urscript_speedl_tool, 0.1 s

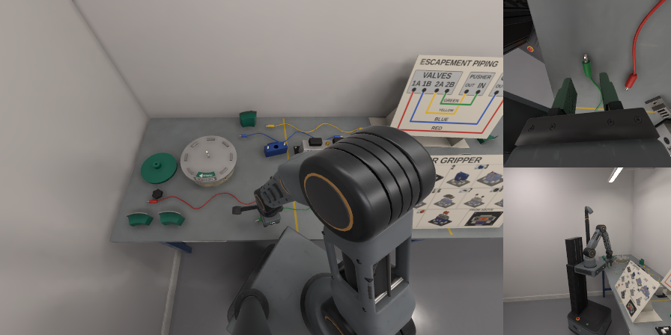R 52 691 197, 0 100 -1, -28 1 96, 40. Base. Head 35 60. Camera 734, 0 87 50, 100 0 0

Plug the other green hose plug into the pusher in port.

speedl(in_tool([0.006, 0.004, 0.069, 0.00, 0.00, 0.00]), a=5)
rq_move(173)
set_base([0.000, 0.000, 0.00])
set_head([0.00, 0.00])
